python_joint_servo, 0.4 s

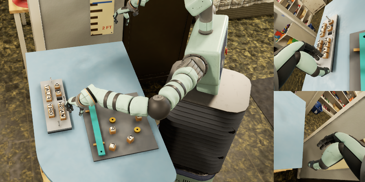R joints 93 70 -70 118 90 -90 101, 542 -171 163, 0 1 -100, 100 0 0, 47, tips 12 10 104, 17 70 105, 4 69 105. L joints 49 102 -49 96 114 -45 10, 525 478 105, 0 1 -100, -98 20 0, 34, tips 13 -16 105, 17 -63 105, 3 -63 105. Torso joints 180. Base. Camera 41 1379 1308, 16 -67 -72, -95 -31 8
right.servo_j([1.623, 1.220, -1.223, 2.057, 1.564, -1.579, 1.759])
right.gripper.move(0.047)
right.move_thumb(0.012, 0.010, 0.104)
right.move_index(0.017, 0.070, 0.105)
right.move_middle(0.004, 0.069, 0.105)
left.servo_j([0.850, 1.778, -0.855, 1.680, 1.983, -0.780, 0.169])
left.gripper.move(0.034)
left.move_thumb(0.013, -0.016, 0.105)
left.move_index(0.017, -0.063, 0.105)
left.move_middle(0.003, -0.063, 0.105)
torso.move(0.180)
base.move(0.000, 0.000, 0.000)

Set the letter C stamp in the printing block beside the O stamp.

right.move_index(0.017, 0.069, 0.105)
left.servo_j([0.709, 1.891, -0.818, 1.694, 2.469, -0.775, -0.476])
